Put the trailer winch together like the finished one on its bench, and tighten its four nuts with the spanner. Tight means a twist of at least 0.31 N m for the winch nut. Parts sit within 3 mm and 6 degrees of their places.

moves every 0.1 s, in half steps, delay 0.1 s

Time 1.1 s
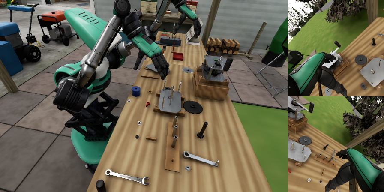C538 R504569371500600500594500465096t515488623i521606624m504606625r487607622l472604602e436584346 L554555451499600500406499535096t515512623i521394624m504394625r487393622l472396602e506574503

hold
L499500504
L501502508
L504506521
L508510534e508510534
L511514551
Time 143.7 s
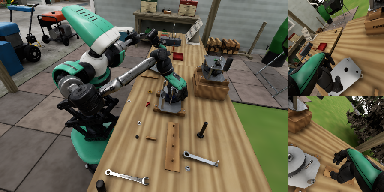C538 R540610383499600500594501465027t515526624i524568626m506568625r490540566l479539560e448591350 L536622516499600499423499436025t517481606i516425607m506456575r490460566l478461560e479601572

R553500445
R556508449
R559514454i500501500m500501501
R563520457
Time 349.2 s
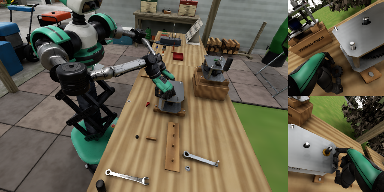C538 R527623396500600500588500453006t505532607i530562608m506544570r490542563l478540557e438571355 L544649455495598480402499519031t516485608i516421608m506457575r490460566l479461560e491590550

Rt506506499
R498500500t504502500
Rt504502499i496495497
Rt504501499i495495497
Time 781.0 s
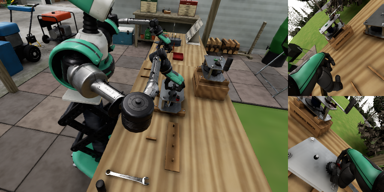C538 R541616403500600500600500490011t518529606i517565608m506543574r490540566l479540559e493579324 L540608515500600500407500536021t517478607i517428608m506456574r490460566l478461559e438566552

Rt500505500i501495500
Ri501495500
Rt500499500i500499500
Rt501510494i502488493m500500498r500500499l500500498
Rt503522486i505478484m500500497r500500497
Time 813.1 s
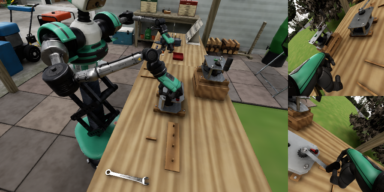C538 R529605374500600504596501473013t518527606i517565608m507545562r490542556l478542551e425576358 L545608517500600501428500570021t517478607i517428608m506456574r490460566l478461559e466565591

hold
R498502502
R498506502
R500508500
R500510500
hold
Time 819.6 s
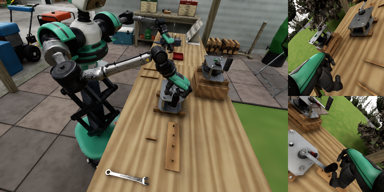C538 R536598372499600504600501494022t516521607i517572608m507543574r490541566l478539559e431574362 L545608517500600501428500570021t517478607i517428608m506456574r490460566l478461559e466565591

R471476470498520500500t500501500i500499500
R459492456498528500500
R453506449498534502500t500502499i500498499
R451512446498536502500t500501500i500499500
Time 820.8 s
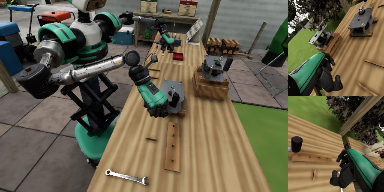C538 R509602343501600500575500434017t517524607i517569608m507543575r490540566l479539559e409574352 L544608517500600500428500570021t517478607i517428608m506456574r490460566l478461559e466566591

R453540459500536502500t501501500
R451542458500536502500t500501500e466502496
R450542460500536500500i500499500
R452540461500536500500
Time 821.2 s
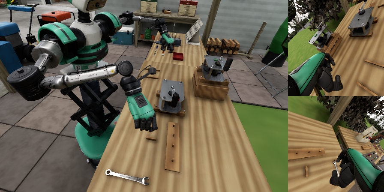C538 R499610335500600500555500417016t517525607i517569608m507543575r490540566l479540559e402575351 L545608517500600500428500570021t517478607i517428608m506456574r490460566l478461559e466566591

R452544463500536502500t500501499i500498499m500500499
R452542461500536502500i500499500
R450542460500536500500t500501500
R451540458500536500500
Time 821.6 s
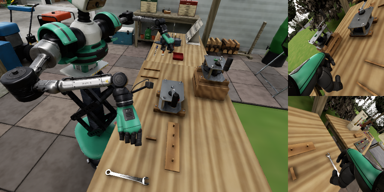C538 R489619327500600500532500405014t517526606i517568608m507543574r490540566l479540559e396577350 L545608517500600501428499570021t517478607i517428608m506456574r490460566l478461559e466565591

R451540458500536500500m500500501
R452540461500536500500
R452542463500536502500t500501500i500499500
R452544461500534502500
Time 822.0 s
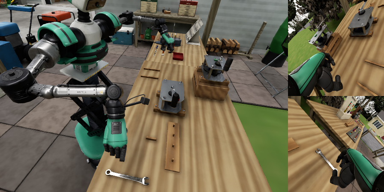C538 R480627319501600501507501400014t517527607i517568608m507543575r490540566l479540559e392578350 L544608517500600500428500570021t517478607i517428608m506456574r490460566l478461559e466565591

R458550464500530500500
R465558469500526500500
R475558479500518500500
R486552485500512500500e506506501
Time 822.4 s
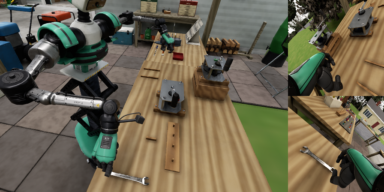C538 R471640311500600501485501401013t517527607i517567608m507543575r490540566l479540559e391581351 L544608517500600500428500570021t517478607i517428608m506456574r490460566l478461559e466565591

R492540490498508500500
R495526493498504500500
R496516497
hold
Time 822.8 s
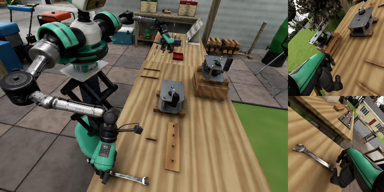C538 R470646310500600500481500402013t517527607i517567608m507543575r490540566l479540559e392582351 L545608517500600501428500570021t517478607i517428608m506456574r490460566l478461559e466565591

R500500500500500500500
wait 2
R504502503
R507508505
R505514505
R502516502
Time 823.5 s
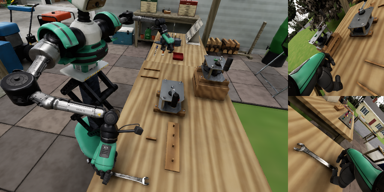C538 R470647310500600500481500402013t517527607i517567608m507543575r490540566l479540559e392582351 L544608517500600501428500570021t517478607i517428608m506456574r490460566l478461559e466565591

R500516500
R500516500
R500514500
R500510500
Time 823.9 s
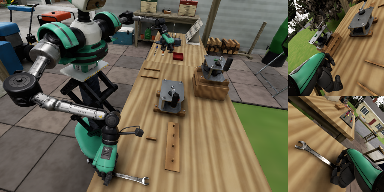C538 R471650310500600500481500402013t517527607i517567608m507543575r490540566l479540559e393583351 L544608517500600501428500570021t517478607i517428608m506456574r490460566l478461559e466565591

R500506500
R498504500
hold
hold
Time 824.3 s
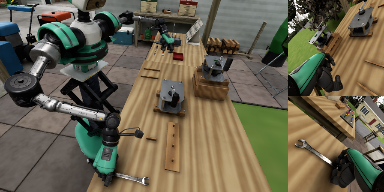C538 R471652310500600500481500402013t517527607i517567608m507543575r490540566l479540559e393584351 L545608517500600501428500570021t517478607i517428608m506456574r490460566l478461559e466565591

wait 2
R500500500
R500502500
hold
R500504500
Ri500499500
R500504502
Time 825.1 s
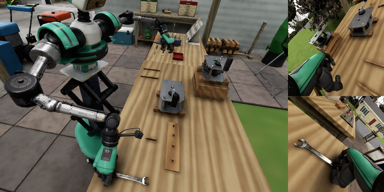C538 R471653310500600500481500402012t517527607i517566608m507543575r490540566l479540559e393584352 L544608517500600500428500570021t517478607i517428608m506456574r490460566l478461559e466565591

hold
Rt501500500
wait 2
Rt500505500i500495500
R500502500
hold
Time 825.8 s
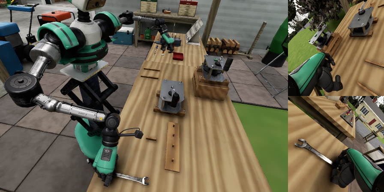C538 R471653310500600500481500402007t517531606i518562607m507543575r490540566l479540559e393584352 L544608517500600500428500570021t517478607i517428608m506456574r490460566l478461559e466565591

R500502500i500496501
Rt500501500i500496501
Rt500502500i500496500
Rt500503500i500499500
Rt500501499i500498499m500500499r500500499
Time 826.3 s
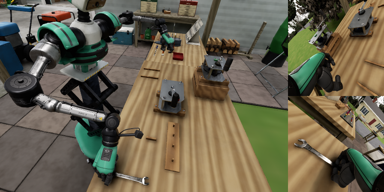C538 R471653310500600500481500402003t517533607i518559608m507543575r490540566l479540559e393584352 L544608517500600500428500570021t517478607i517428608m506456574r490460566l478461559e466565591

Rt501505497i501494497m500500497r500500497l500500498
Rt501509495i502490495
Rm500500497r500500497l500500497
Rm500500497r500500497
Rt500505498i501494497m500500497r500500497l500500498
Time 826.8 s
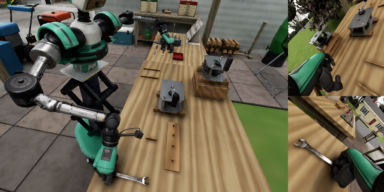C538 R471653310500600500481500402000t518535605i519558607m507543571r490540563l479540557e393584352 L544608517500600500428500570021t517478607i517428608m506456574r490460566l478461559e466565591

R500502500t500502500i500496499m500500497r500500497l500500498
Rt500501500m500501498r500501499l500501498
hold
Rm500500501l500500501
hold
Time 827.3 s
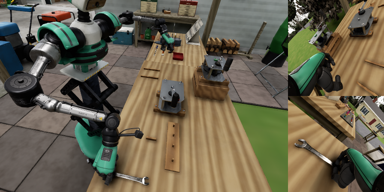C538 R471652310500600500481500402001t518535605i518558608m507544568r490541560l479540555e393584352 L544608517500600500428500570021t517478607i517428608m506456574r490460566l478461559e466565591

hold
R500502502
R500498502
R500496500r500500501
R500492500
R500486500t500504499i501496498
R500484500
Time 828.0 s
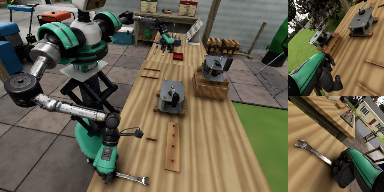C538 R471652311500600500481500402001t518534606i518557608m507544568r490541561l479540555e393584351 L545608517500600501428500570021t517478607i517428608m506456574r490460566l478461559e466565591

R498484500
R498484500
hold
hold
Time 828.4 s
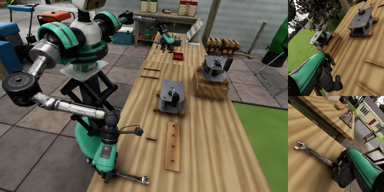C538 R470648310500600500481500402001t518534606i519557608m507544569r490541561l479540555e392583351 L545608517500600501428500570021t517478607i517428608m506456574r490460566l478461559e466565591

hold
hold
R496504501
R491508502
R487510502
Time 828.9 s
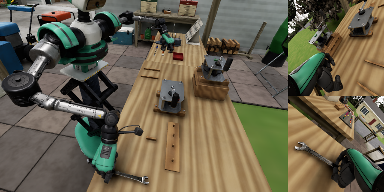C538 R470649311500600500481500402001t518534607i519557608m507544569r490541561l479540555e392583351 L545608517500600501428500570021t517478607i517428608m506456574r490460566l478461559e466565591

R483510503
R477510506t501505497i501494497r500500499
R470508507
R468504506t501506497m500500499l500500499
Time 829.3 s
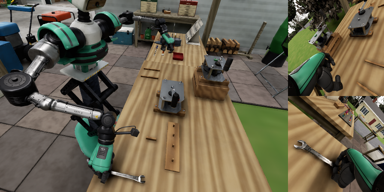C538 R465652312500600500481500402001t518534606i519557608m507544569r490541561l479540555e388582351 L545608517500600501428500570021t517478607i517428608m506456574r490460566l478461559e466565591

R469500504t500504498i500496498
R468500506
R468500506
R468500506m500500501r500500501l501500501
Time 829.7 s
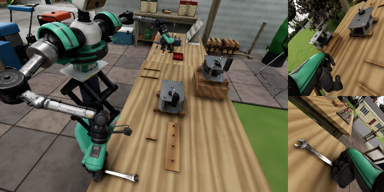C538 R460652313500600500481500402001t518534607i519556608m507544568r490541560l478540555e383581351 L545608517500600500428500570021t517478607i517428608m506456574r490460566l478461559e466565591

R468500506
R468500506
R468500506
R468500506
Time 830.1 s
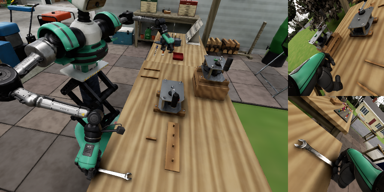C538 R453652314500600500481500402001t518534607i519556608m507544568r490541561l479540555e378578352 L545608517500600500428500570021t517478607i517428608m506456574r490460566l478461559e466565591

R468502506
R471502505
R475502504
R481502503
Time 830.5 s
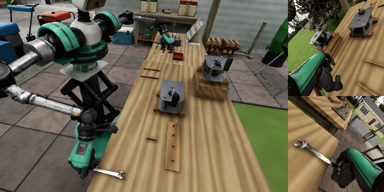C538 R447652315500600500481500402001t518534607i519556608m507544568r490541561l479540555e371575353 L544608517500600500428500570021t517478607i517428608m506456574r490460566l478461559e466565591

R486502501
R491502502
R496500501
hold
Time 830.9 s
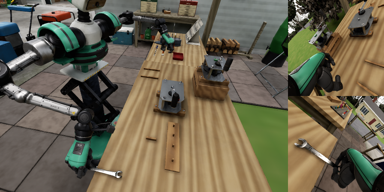C538 R445653316500600500481500402001t518534607i519556608m507544568r490541561l479540555e370574353 L544608517500600501428500570021t517478607i517428608m506456574r490460566l478461559e466565591

hold
Rt500504498i500497499
Rt500501500i500499500
Rt500499500i500501500
Rt500498500
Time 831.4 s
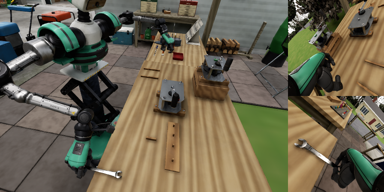C538 R444653315500600500481500402001t518534607i518557608m507544569r490541561l479540555e370574353 L544608517500600501428500570021t517478607i517428608m506456574r490460566l478461559e466565591

Ri500502499
hold
Rt500498500i499504500m500500501r500500501l500500501
Rt500498500i499505501m500500502r500500502l500500502
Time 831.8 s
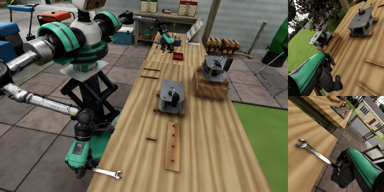C538 R444653315500600500481500402004t518532607i518559607m507544569r490541561l479540555e370574353 L544608517500600501428500570021t517478607i517428608m506456574r490460566l478461559e466565591

Rm500499503l500499502
Ri500502500m499500504r500500502l500499502
Rt500498500i500503500r500500502l500500502
R500496500t499495500i499505500l500500502
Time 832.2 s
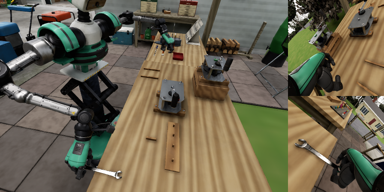C538 R445653315500600500481500402009t518530607i518564608m506543573r490541564l479539558e370574353 L544608517500600501428500570021t517478607i517428608m506456574r490460566l478461559e466565591

R500492500t500498500i500502500m500500501r500500502
R504486499t499494500i499506500
R508480499t500498500i500502500
R513474498t499493500i499506500
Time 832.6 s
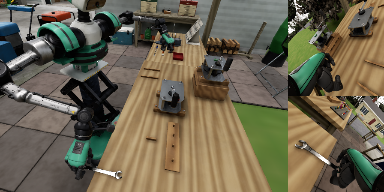C538 R445650315500600500481500402017t517524607i517570608m506543574r490541566l479539560e370574353 L544608517500600501428500570021t517478607i517428608m506456574r490460566l478461559e466565591

R513472498t500498500i500502500
R509478498t499494500i499506499
R504486499
R502492498
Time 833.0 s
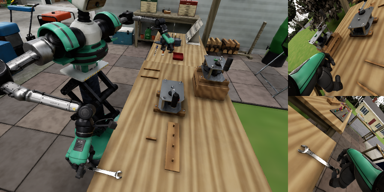C538 R447646315500600500481500402024t516519607i516575608m506543574r490541566l479539560e370573353 L545608517500600501428500570021t517478607i517428608m506456574r490460566l478461559e466565591

Ri500501500
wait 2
Rt500500501i500501502m500500501
Rt501496508i500507510m500501512
Rt502486515i502518516m499514534
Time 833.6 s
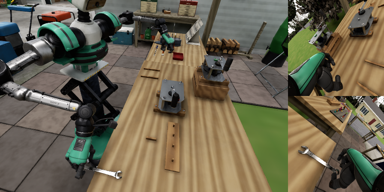C538 R447645315500600500481500402028t516517608i516578609m506543575r490541566l479539560e371573353 L544608517500600501428500570021t517478607i517428608m506456574r490460566l478461559e466565591

Rt500476515i504524513m499544547
Rt501476508i507519506m501557536
Rt499486501i506508501m501543514
Rt498494499i504502500m501524501
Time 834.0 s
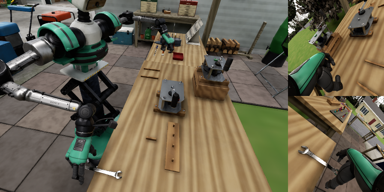C538 R447645315500600500481500402092t517491624i522605624m506592626r490541566l479539560e371573353 L544608517500600501428500570021t517478607i517428608m506456574r490460566l478461559e466565591

hold
hold
hold
R500502502t500505501i500494501m500494500
Rt500511501i500488501m500488500
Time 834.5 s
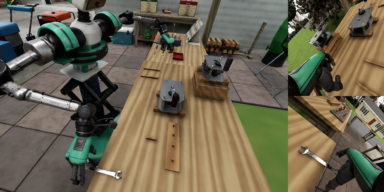C538 R447645315500600500481500402096t515488623i524605625m506606625r490541566l479539560e371573353 L544608517500600501428500570021t517478607i517428608m506456574r490460566l478461559e466565591

R502506500500502500500t500515501i500490500m500488500
R502508500t500513500i500494499m500488500
R502512500t500512500i500493499m500488500
R502512500500502500500t500513500i500490500m500488500
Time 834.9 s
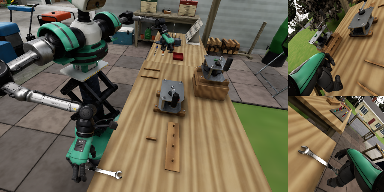C538 R448647315500600500480500402074t515503624i524592626m506592625r490541566l479539560e371574353 L544608517500600501428500570021t517478607i517428608m506456574r490460566l478461559e466565591

R502510500t500513500i500489500m500488500
R502508502t500511500i500489500m500488500
R502508502t500509500i500488500m500488500
Rt500508500i500488500m500495500
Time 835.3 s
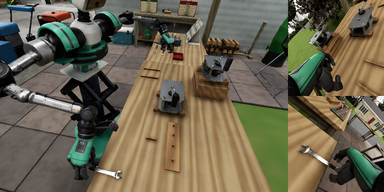C538 R448649315500600500480500402044t515518624i524579626m506576625r490541566l479539560e372575353 L545608517500600501428500570021t517478607i517428608m506456574r490460566l478461559e466565591

R500502500t500502500i500494500m500495500
Rt500503500i500496500
Rt500501499i500497499m500498499
Rt500509498i499494498m500496498r500500498l500500498
